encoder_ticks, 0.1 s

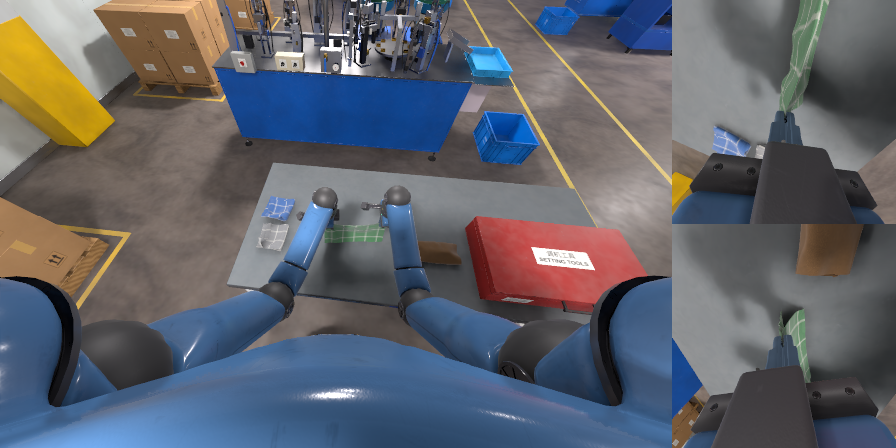R joints -3 16 89 0 -93 92, 577 -188 923, 21 0 -98, -98 -3 -21, 2. L joints -23 20 83 -5 -92 -67, 569 34 927, 21 1 -98, -98 -3 -21, 2. Torso joints 771. Base. Head 0 58. Camera 99 0 1682, 53 0 -85, 0 -100 0
2009,2230,3060,2043,991,3092,2,1792,2280,2994,1991,997,1291,2,771,0,0,2048,2047,2708

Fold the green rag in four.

2008,2211,3113,2040,990,3092,2,1784,2264,3043,1977,994,1294,1,771,0,0,2048,2048,2708
